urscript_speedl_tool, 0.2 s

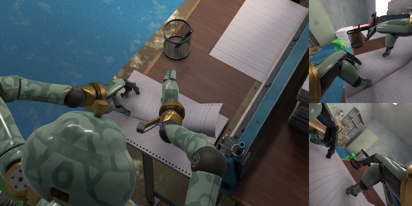R 28 1255 623, 4 89 46, 6 -46 88, 81, tips 13 -5 103, 18 89 104, 3 90 105. L -74 1272 597, 52 83 -20, -38 1 -93, 35, tips 13 -7 104, 13 -72 105, 5 -37 62. Camera 1309, -1 91 42, 100 1 0

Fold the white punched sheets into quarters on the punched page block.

speedl(in_tool([0.000, 0.000, 0.000, 0.00, 0.00, 0.00]), a=5) # right
rq_move(0) # right
set_thumb([0.000, 0.000, 0.000]) # right
set_index([0.000, 0.000, 0.000]) # right
set_middle([0.000, 0.000, 0.000]) # right
speedl(in_tool([0.084, 0.000, -0.039, -0.01, 0.12, -0.01]), a=5) # left
rq_move(146) # left
set_thumb([0.000, 0.000, 0.000]) # left
set_index([0.000, 0.000, 0.000]) # left
set_middle([0.000, 0.000, 0.000]) # left
